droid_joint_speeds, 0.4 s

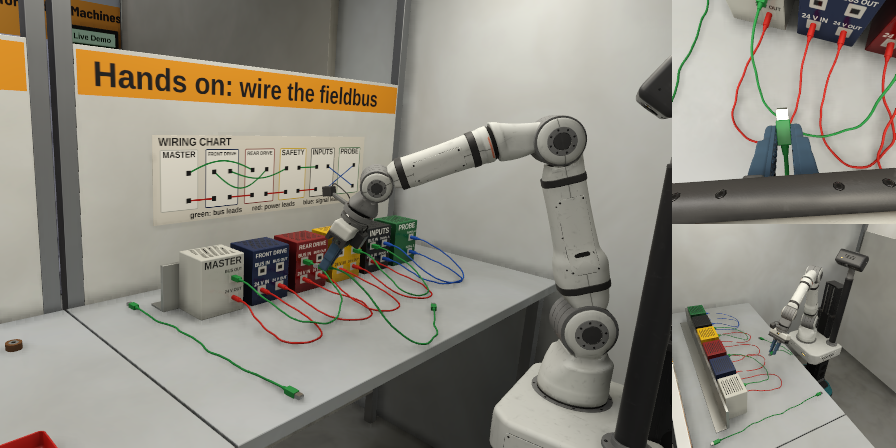R joints -31 11 103 -11 40 22, 562 264 165, 45 12 -88, 26 -96 0, 14. Torso joints 382. Base. Camera -142 1169 510, 59 -78 -21, -79 -61 6

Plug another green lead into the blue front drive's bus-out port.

[0.27, 0.39, -0.31, -0.18, -0.02, 0.38, 1.00, 0.000, 0.000, 0.000, 0.000]
